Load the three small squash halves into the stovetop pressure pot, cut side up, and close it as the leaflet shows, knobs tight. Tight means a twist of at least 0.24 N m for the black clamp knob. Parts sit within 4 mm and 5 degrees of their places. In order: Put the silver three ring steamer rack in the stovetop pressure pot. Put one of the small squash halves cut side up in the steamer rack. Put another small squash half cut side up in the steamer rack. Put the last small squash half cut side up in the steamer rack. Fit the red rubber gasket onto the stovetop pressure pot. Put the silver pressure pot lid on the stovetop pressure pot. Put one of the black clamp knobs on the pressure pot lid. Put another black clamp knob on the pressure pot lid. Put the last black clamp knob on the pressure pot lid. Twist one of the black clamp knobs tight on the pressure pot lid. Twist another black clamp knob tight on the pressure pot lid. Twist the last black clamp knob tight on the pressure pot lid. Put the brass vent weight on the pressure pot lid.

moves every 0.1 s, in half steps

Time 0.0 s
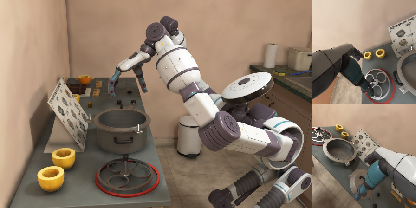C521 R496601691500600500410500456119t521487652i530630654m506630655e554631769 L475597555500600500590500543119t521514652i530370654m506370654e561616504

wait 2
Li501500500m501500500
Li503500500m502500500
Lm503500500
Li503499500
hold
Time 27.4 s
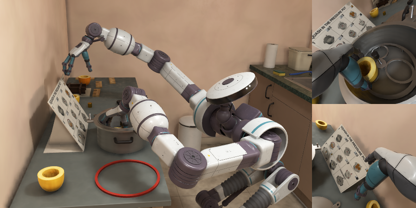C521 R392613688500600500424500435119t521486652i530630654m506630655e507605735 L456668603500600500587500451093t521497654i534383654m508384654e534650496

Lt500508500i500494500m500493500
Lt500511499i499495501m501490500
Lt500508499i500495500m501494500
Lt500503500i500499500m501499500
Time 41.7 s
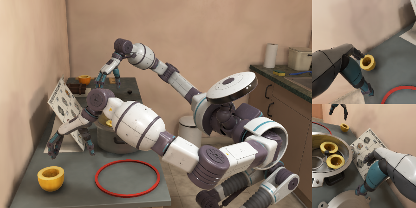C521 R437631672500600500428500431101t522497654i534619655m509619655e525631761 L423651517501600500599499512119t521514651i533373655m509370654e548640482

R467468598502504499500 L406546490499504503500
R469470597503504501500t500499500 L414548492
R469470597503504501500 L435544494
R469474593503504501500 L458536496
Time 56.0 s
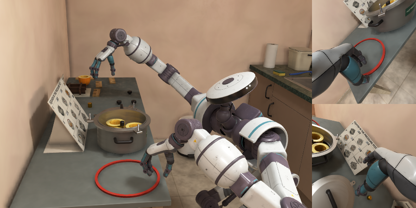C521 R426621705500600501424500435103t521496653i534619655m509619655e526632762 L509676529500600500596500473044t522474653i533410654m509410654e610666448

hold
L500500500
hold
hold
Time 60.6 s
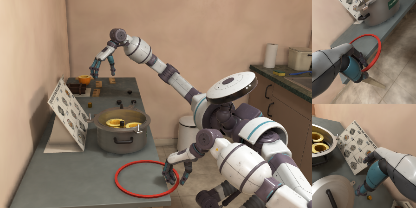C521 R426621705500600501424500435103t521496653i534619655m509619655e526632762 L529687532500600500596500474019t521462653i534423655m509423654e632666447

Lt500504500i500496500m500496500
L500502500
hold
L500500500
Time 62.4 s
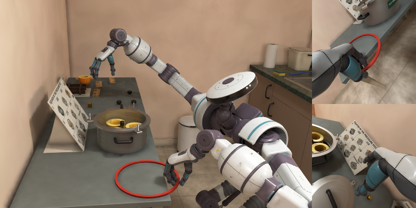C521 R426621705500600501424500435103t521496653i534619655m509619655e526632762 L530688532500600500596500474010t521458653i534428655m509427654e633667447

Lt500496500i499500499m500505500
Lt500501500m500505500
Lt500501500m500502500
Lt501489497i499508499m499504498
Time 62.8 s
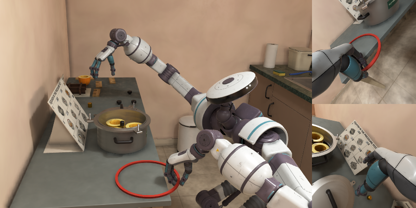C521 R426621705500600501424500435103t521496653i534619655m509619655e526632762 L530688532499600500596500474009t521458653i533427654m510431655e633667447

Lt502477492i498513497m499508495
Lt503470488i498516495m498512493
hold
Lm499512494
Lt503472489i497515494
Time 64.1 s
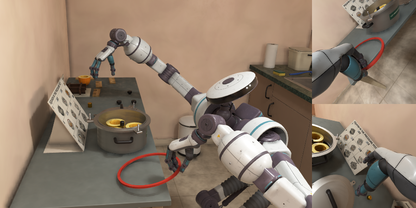C521 R426621705500600501424501435103t521496653i534619655m509619655e526632762 L530670532499600500596501474004t521454652i534431655m510429655e626661447

L499410498e466460503
L498410501e462460505
L496410502e459462506
L499410503e458458509
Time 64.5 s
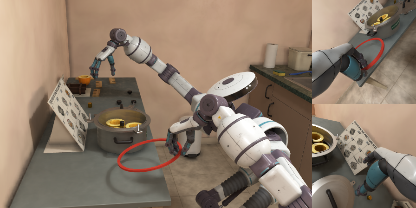C521 R426621705500600501424500435103t521496653i534619655m509619655e526632762 L530653532499600500596500474004t520454652i534431655m508429655e618653447

L499408503e462454509
L498410505t505474490
L493416519
L487430537
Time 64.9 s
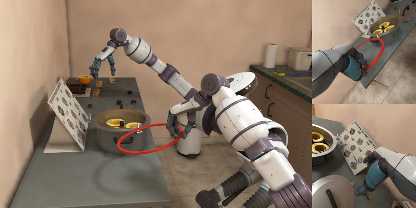C521 R426621705500600501424501435103t521496653i534619655m509619655e526632762 L530634533500600500596500474004t520454652i534431655m508429655e609643450

L476454560
L466478576
L463492584e420462536
L465496584e429462536
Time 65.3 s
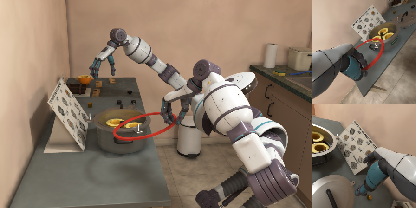C521 R426621705500600501424501435103t521496653i534619655m509619655e525632762 L523625548500600499596500474004t521454652i534431655m508429655e592634456

L468498582e431468537
L467498580e435468540
L466500581t505475490i496516493m500516491
L462500583
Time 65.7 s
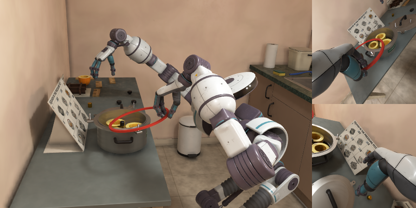C521 R426621705500600501424501435103t521496653i534619655m509619655e525632762 L516625563500600499596499474004t521454652i534431655m508429655e577627465

L463500584
L465500584
L466500583
L466502583e445476553
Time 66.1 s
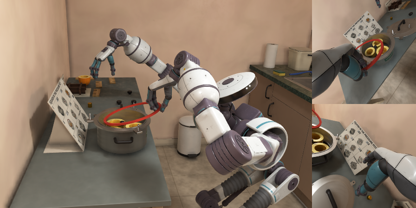C521 R426621705500600501424501435103t521496653i534619655m509619655e526632762 L508625581500600499596499474004t521454652i533431655m510430655e562621477

L466502583e450472557
L467500584e451474559
L467502584e449478564
L468506582t503476490i499511496m498511495e454480562
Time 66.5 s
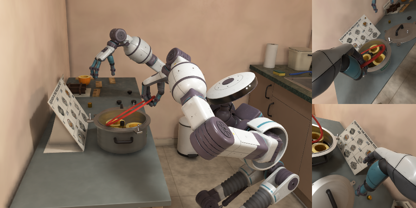C521 R426621705500600501424501435103t521496653i534619655m509619655e526632762 L500625601500600499596499474000t522447650i532436653m509438650e550615490

L473520564
R500500500 L501500497500500500500
Li498510496m499507497
Lt502480492i498511496
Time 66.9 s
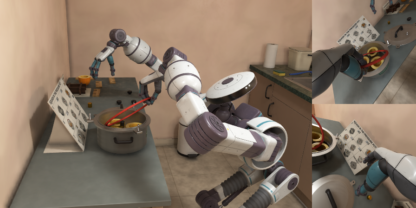C521 R425621705500600500424501435103t521496653i534619655m509619655e525632762 L498626605500600499597499474000t522446650i533435653m509438651e548614493

hold
L499500503i497511496m499507497
Lt502479491i497512495m499508496
L505502506500496500500
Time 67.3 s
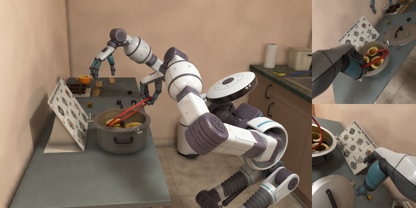C521 R426621705500600501424500435103t521496653i534619655m509619655e526632762 L498626605500600499596500474000t522446651i533436654m508438652e548614493

L511504519500492500500
L516506528500490500500
L515508531500488500500
L515510531500486500500
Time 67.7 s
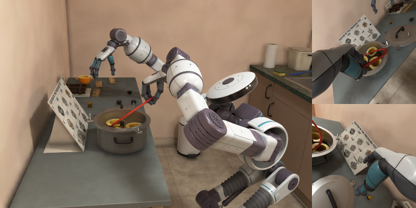C521 R426621705500600501424500435103t521496653i534619655m509619655e526632762 L501627610500600499598500481000t522446651i534436653m508438651e547611497

L515510531500486500500
L515510531501486502500
L514510529501484502500
L512512530500482500500
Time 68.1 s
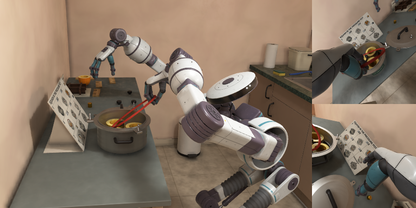C521 R426621705500600501424501435103t521496653i534619655m509619655e526632762 L503629616500600500600500492000t522446651i534436653m508438651e545606503

L510514531500482500500m499508496e495470536
R500500500 L509516533500482500500
L509512533500480500500
L508512530500480500500
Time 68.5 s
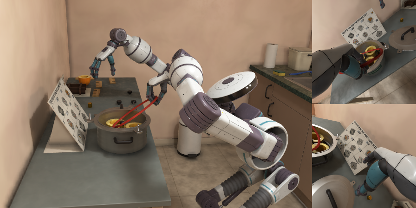C521 R426621705500600501424500435103t521496653i534619655m509619655e526632762 L505632622500600500600500504000t522446651i534436653m508439651e543601511

L508510525500482500500
L506508517500488500500
hold
hold
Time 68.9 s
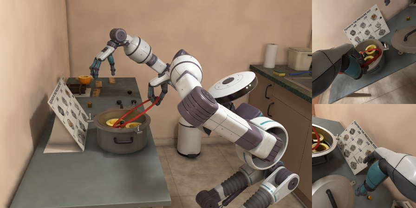C521 R426621705500600501424500435103t521496653i534619655m509619655e526632762 L506634627500600500599500515000t522446651i534436653m508439651e542598516

hold
hold
L497500512500494500500
L496498524500486500500
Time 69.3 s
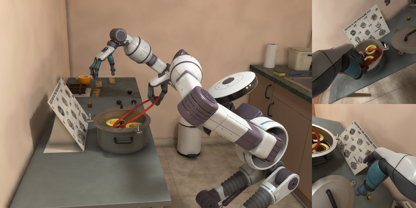C521 R426621705500600501424500435103t521496653i534619655m509619655e526632762 L506634627500600500599500516000t522446651i534436653m508439651e541597518

L493498532499484498500
L493498532498482501500
L491500531498482501500t502485494i497508497m500505498
L491500531500482500500i497509497
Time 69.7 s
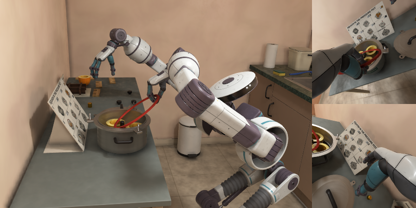C521 R426621705500600501424501435103t521496653i534619655m509619655e526632762 L504634634500600500596500529000t522446651i534436654m508439651e540593528

L488498530500482500500t502482492i497510496m500506497e498480547
L488500530500482500500t503479491i497512495m500508496e502478546
L488500530501482502500e506474546
L487500528501482502500t503478490e500482547
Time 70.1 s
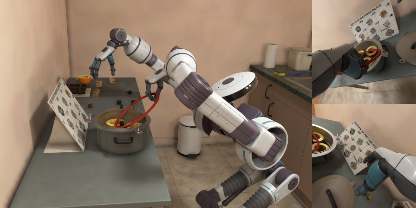C521 R426621705500600501424501435103t521496653i534619655m509619655e526632762 L502634640500600500591500542000t522446651i534436654m509439652e540589537

L489500528498484501500i497512495m499508496e493494546
L489502523500486500500e489502541
L494502514500490500500t501484493i497509496m499505497e492504524
Lt501487495i497507497m499504498
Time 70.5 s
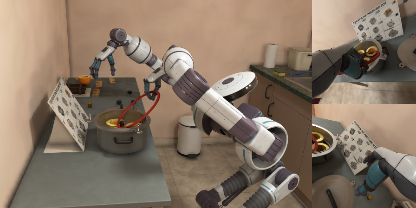C521 R426621705500600501424500435103t521496653i534619655m509619655e526632762 L500634645500600500586500551000t523446651i534437654m509439652e538588545

L500500500t500493498i498505499m500501500
hold
Lt501491497i498506498m500502499
Lt501489496
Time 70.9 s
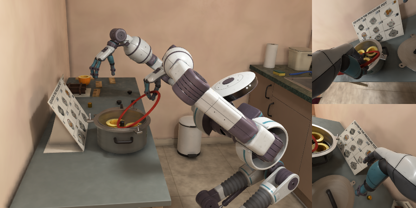C521 R426621705500600501424500435103t521496653i534619655m509619655e526632762 L499634645500600500586500551000t522447652i533436655m508438652e538588545

Lt500491497
hold
L501502497t501490497m500503499
L507510492500506500500i499507498e504500485
L514522487500510500500t501489496i499507497e503504474
L516526483500514500500t501486495i498509497m499505498e500510467
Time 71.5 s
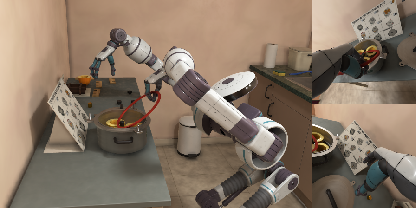C521 R426621705500600500424500435103t521496653i534619655m509619655e526632762 L501636643500600500588500548000t522447652i533436655m509438653e538589543

L516528481500514500500t501483493i498510496m499507497
L514526478502514499500t502480492i497511495m499508496
L513528476502514499500t502478490i497512494m499509495
L512526474500514500500t503476489i496514494m499510495
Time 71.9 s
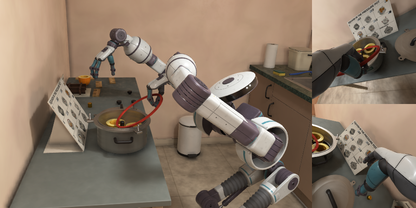C521 R426621705500600500424500435103t521496653i534619655m509619655e526632762 L504642639500600500592500538000t522446652i534437654m508440653e537593534

L512526474499514498500
L510524475499514498500m500509495
L508524476500514500500
L507522479500512500500
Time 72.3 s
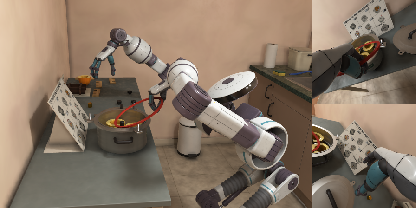C521 R426621705500600500424500435103t521496653i534619655m509619655e526632762 L507647634500600500596500528000t523446652i534437655m509440653e537597526

L507522481500510500500t502476489
L504520485500510500500
L501520484501510497500t502478490i496512494m498508495
L501520484501508497500t502476489i496514494m498509495
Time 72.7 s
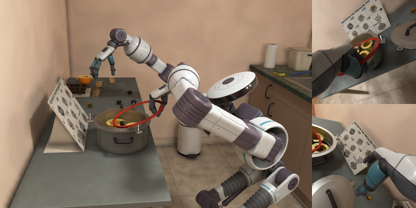C521 R426621705500600500424500435103t521496653i534619655m509619655e526632762 L508651630500600500598500521000t523446652i534437655m509440653e537601521

L500522482500508500500
L501520484500508500500m500509495e505512478
L500518487500508500500
L500508491
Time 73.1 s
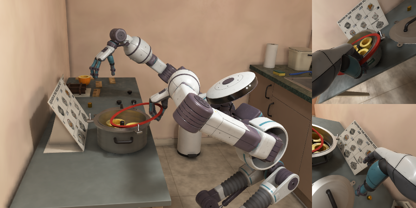C521 R426621705500600501424500435103t521496653i534619655m509619655e526632762 L508656627500600499599500515000t522445651i534437655m508441652e538605516

hold
hold
hold
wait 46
L504500498500502500500
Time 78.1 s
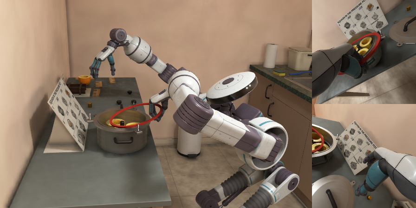C521 R426621705500600501424500435103t521496653i534619655m509619655e526632762 L508656627500600500599500515000t522445652i534437655m508441652e538605515

L509502496500504500500
L512502492500506500500i496513494m499508495
L512500492
L510500493500504500500
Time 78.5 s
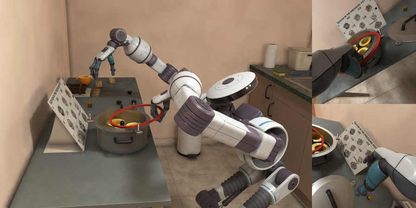C521 R426621705500600501424500435103t521496653i534619655m509619655e526632762 L510656625500600500599500511000t522445651i534436655m507441652e539606513

L510500493499506498500
L512502492
L514502491502504499500
L512502492500504500500
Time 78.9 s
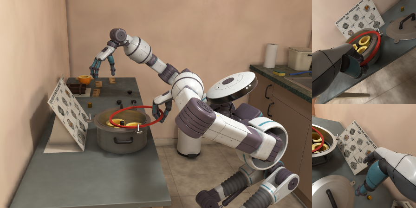C521 R426621705500600501424500435103t521496653i534619655m509619655e526632762 L513656624500600500600500508000t522445651i534436655m507441652e540607510

L510500493500504500500
L507500497500504500500i496515494m500509495
L501500497
L491500500
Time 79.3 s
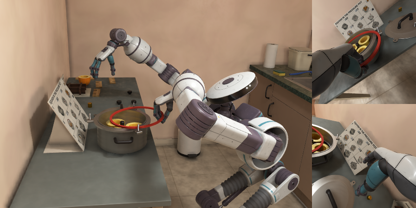C521 R426621705500600501424500435103t521496653i534619655m509619655e526632762 L514657623500600500600500506000t523445652i533436655m509441652e540607509

L485500501
L481500502
L479500503
L479502503
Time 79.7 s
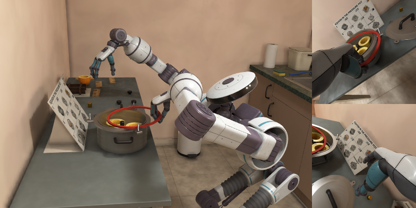C521 R426621705500600501424500435103t521496653i534619655m509619655e526632762 L510657623500600500600500506000t523445652i534436655m509441652e539608509

L483502502
L489500501
hold
hold
hold
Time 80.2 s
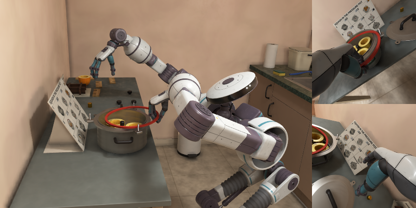C521 R426621705500600501424500435103t521496653i534619655m509619655e526632762 L508657623500600500600500506000t523445652i534436655m509441652e539609509

hold
Lt501488495i498508497m499504498
L500498500t500499500i500501500m500501500
L500496500t500501500i500499500m500499500
L502494499i499500500m500500499
L502494499i499500499m500500499
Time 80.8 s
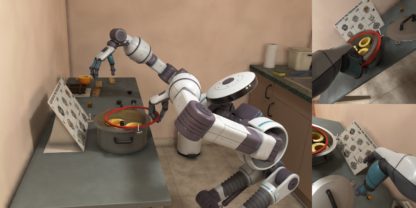C521 R426621705500600501424500435103t521496653i534619655m509619655e526632762 L508656623500600500600500506000t524447652i534434656m509440652e539609509

L500494500i500501500
Lt499502500i500497500m500497500
L500496500t499507501i500493500m500491501
Lt498513501i500491499m501487501
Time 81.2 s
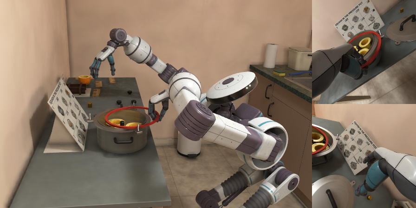C521 R426621705500600501424500435103t521496653i534619655m509619655e526632762 L508655623500600500600500506000t523451652i534430655m509435652e539609509

Lt498514501i500488500m501486502
Lt499511500i500494499m500490501
Lt499505500m499495501
Lt500501500m499497501
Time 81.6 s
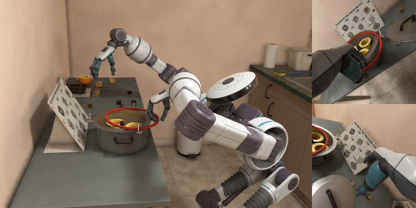C521 R426621705500600501424500435103t521496653i534619655m509619655e526632762 L508655623500600500600500506020t522463653i534422654m509424653e539608509

Lm500497501
Lm500497501
Lt500499500i500501500m500500501
Lt500496500i500504500m500502500
L498502501t500497500i500501500m500501500
L498504501t500493499i499503500m500503499
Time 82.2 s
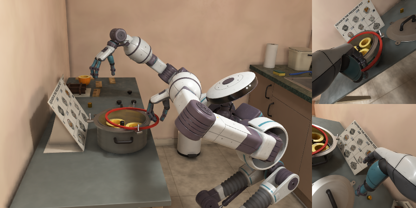C521 R426621705500600501424500435103t521496653i534619655m509619655e526632762 L508655623500600500600500506015t522460653i534425654m509425654e539608509

Lt501488497i499505499m500505498
Lt501488496i499506498m500505498
Lt501490497i500505498m500505498
hold
hold
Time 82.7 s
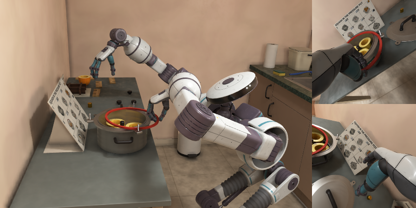C521 R426621705500600501424500435103t521496653i534619655m509619655e526632762 L508655623500600500600500506006t522454652i533428653m509427653e539609509

L500494500m499505499
L500488500
L500484500
L500484500e508486498
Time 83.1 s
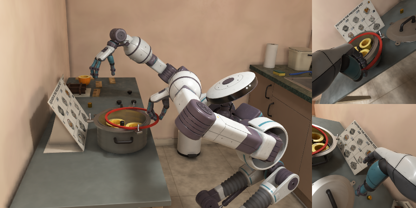C521 R426621705500600501424500435103t521496653i534619655m509619655e526632762 L508653623500600500600500505006t522454652i533428653m509428654e539608509

L499484498
L500486500
hold
L500498500
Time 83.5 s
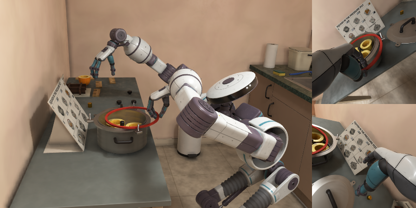C521 R426621705500600501424500435103t521496653i534619655m509619655e526632762 L508651623500600500600500506006t522454652i533428653m509428654e541606510

hold
Li499504499m500506497
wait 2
L497500499
L493500499
L488500499
